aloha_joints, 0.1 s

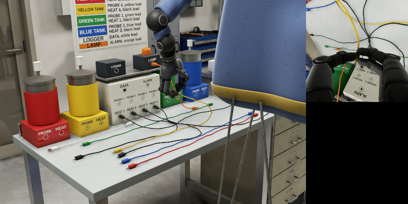R joints 103 37 -133 117 -76 -17 95, 650 -362 155, 10 -39 -91, 31 89 -35, 3, tips 0 -13 157, 15 11 160, -15 13 160. Torso joints 852. Base. Camera -270 896 575, 62 -73 -28, -77 -64 -3
[1.800, 0.648, -2.319, 2.044, -1.323, -0.298, 1.664, 0.02, 0.000, -0.013, 0.157, 0.015, 0.011, 0.160, -0.015, 0.013, 0.160, 0.852, 0.000, 0.000, 0.000]

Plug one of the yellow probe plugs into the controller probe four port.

[1.782, 0.598, -2.315, 1.965, -1.294, -0.313, 1.500, 0.00, 0.000, -0.008, 0.154, 0.015, 0.006, 0.157, -0.015, 0.008, 0.157, 0.852, 0.000, 0.000, 0.000]
